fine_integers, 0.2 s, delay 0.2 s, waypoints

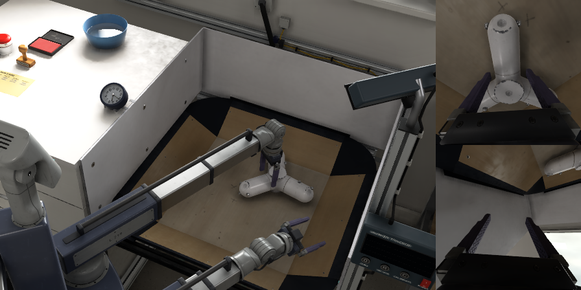R 750 48 231, 90 28 -34, -19 94 28, 80. L 786 441 75, 0 0 -100, -9 100 0, 80. Camera 40 -832 1627, 28 67 -69, 94 -35 4
74965,4825,23111,-11,19428,3999,8000,78584,44150,7459,1400,-31380,25,8000

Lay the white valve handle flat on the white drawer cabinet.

74965,4825,22111,-15,19429,3995,8000,78584,44149,6459,1399,-31381,25,8000
